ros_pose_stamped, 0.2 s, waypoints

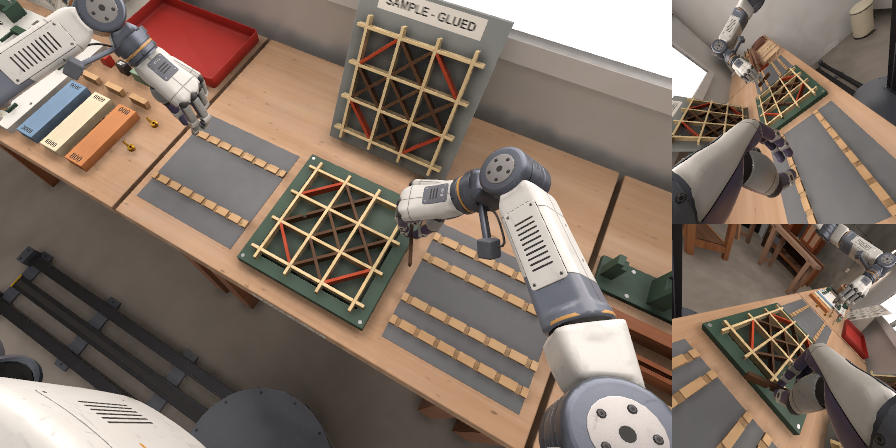R 582 -121 73, -3 6 -100, -30 95 6, 0, tips 15 38 124, 16 54 126, 7 43 69, -10 40 61, -20 38 55. L 550 348 139, 0 0 -100, -2 100 0, 17, tips 15 -31 124, 24 -62 125, 6 -62 125, -10 -40 66, -21 -39 59. Camera 262 -196 740, 36 27 -89, 52 -85 -5
right_pose: {position: {x: 0.5822, y: -0.1214, z: 0.0729}, orientation: {x: 0.154, y: -0.988, z: -0.031, w: 0.013}}
right_gripper: {position: 0.0000}
right_thumb: {thumb_x: 0.0148, thumb_y: 0.0380, thumb_z: 0.1245}
right_index: {index_x: 0.0162, index_y: 0.0540, index_z: 0.1259}
right_middle: {middle_x: 0.0067, middle_y: 0.0431, middle_z: 0.0689}
right_ring: {ring_x: -0.0095, ring_y: 0.0399, ring_z: 0.0610}
right_little: {little_x: -0.0199, little_y: 0.0379, little_z: 0.0547}
left_pose: {position: {x: 0.5503, y: 0.3484, z: 0.1388}, orientation: {x: 0.008, y: -1.000, z: 0.002, w: 0.001}}
left_gripper: {position: 0.0165}
left_thumb: {thumb_x: 0.0149, thumb_y: -0.0308, thumb_z: 0.1243}
left_index: {index_x: 0.0238, index_y: -0.0622, index_z: 0.1252}
left_middle: {middle_x: 0.0065, middle_y: -0.0624, middle_z: 0.1247}
left_ring: {ring_x: -0.0100, ring_y: -0.0399, ring_z: 0.0664}
left_little: {little_x: -0.0215, little_y: -0.0392, little_z: 0.0594}

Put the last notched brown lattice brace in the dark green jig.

right_pose: {position: {x: 0.5710, y: -0.0644, z: 0.0729}, orientation: {x: 0.210, y: -0.977, z: -0.030, w: 0.014}}
right_thumb: {thumb_x: 0.0159, thumb_y: 0.0494, thumb_z: 0.1207}
right_index: {index_x: 0.0181, index_y: 0.0431, index_z: 0.1219}
right_middle: {middle_x: 0.0066, middle_y: 0.0431, middle_z: 0.0693}
right_ring: {ring_x: -0.0097, ring_y: 0.0401, ring_z: 0.0617}
right_little: {little_x: -0.0196, little_y: 0.0385, little_z: 0.0551}
left_pose: {position: {x: 0.5500, y: 0.3487, z: 0.1381}, orientation: {x: 0.008, y: -1.000, z: 0.002, w: 0.001}}
left_gripper: {position: 0.0167}
left_thumb: {thumb_x: 0.0148, thumb_y: -0.0300, thumb_z: 0.1236}
left_index: {index_x: 0.0239, index_y: -0.0626, index_z: 0.1254}
left_middle: {middle_x: 0.0065, middle_y: -0.0623, middle_z: 0.1248}
left_ring: {ring_x: -0.0103, ring_y: -0.0397, ring_z: 0.0654}
left_little: {little_x: -0.0208, little_y: -0.0381, little_z: 0.0581}
